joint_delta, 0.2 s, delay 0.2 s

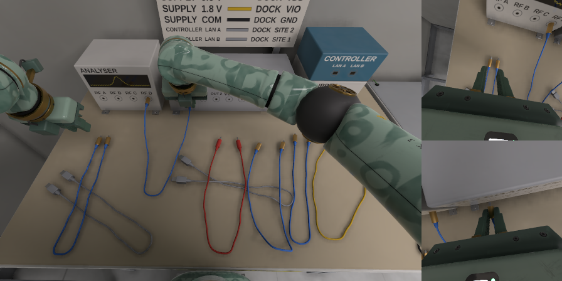R joints 83 -5 -79 64 80 -102 98, 595 65 64, 40 0 -92, 1 -100 1, 11. L joints 91 74 -88 124 93 -87 79, 470 332 101, 38 0 -93, 0 -100 -1, 23. Torso joints 306. Base. Head 0 54. Camera 152 0 473, 59 0 -80, 0 -100 0

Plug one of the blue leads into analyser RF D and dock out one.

R506478509432486533446489 L499498500495500502497500 B500500500 E500499
